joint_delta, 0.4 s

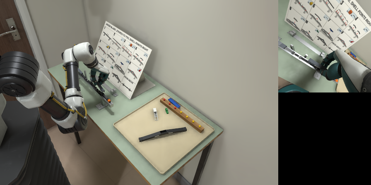R joints 12 13 107 -5 -106 53, 421 -338 130, -15 22 -96, 54 -80 -27, 8, tips 15 35 124, 24 59 125, 7 58 126, -10 43 56, -22 41 51. Torso joints 451. Base. Camera -515 -463 916, 73 -7 -68, -10 -100 0

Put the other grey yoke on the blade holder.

R492496502490515493492t501513496i499494498m499493497r500500500l501499502
